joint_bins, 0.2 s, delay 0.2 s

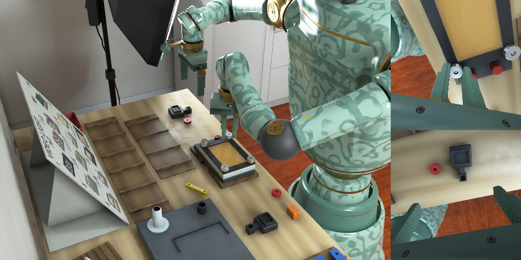R joints 8 73 3 136 121 -126 -94, 347 -366 118, 1 0 -100, 2 -100 0, 110. L joints 76 -12 -86 93 108 -125 -156, 334 -136 68, 1 0 -100, 85 -52 1, 18. Torso joints 242. Base. Camera 871 808 825, -34 -75 -57, -91 42 -1

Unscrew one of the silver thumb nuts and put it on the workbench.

128 128 128 128 128 128 128 255 139 130 119 130 129 145 213 24 128 128 128 128
